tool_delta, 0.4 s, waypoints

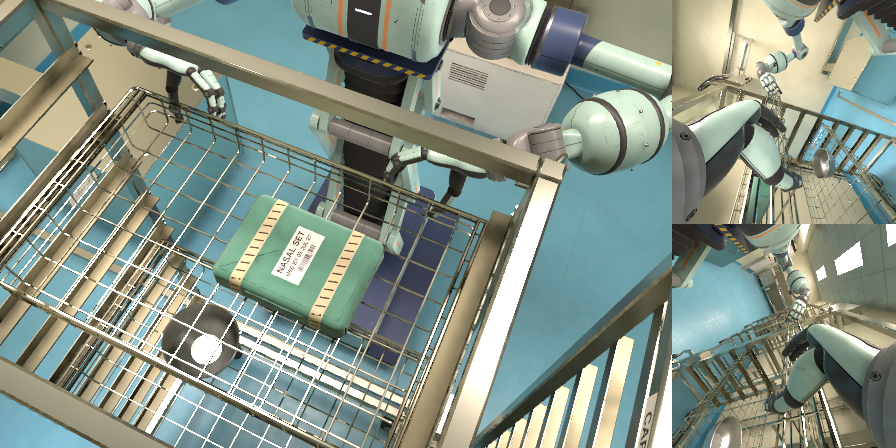R -249 834 708, 16 78 -61, 92 -34 -19, 73, tips 16 3 124, 21 91 125, 4 91 125, -12 92 121. L 127 829 532, -53 78 -34, 77 28 -57, 73, tips 15 -3 124, 21 -91 125, 4 -90 125, -12 -93 121. Camera 2044, 0 87 50, 100 0 0

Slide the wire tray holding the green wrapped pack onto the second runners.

R440485529522479493501t499500500i500500500m500500500r498498501 L445514529475479506501t500500500i500500500m500500500r498502500
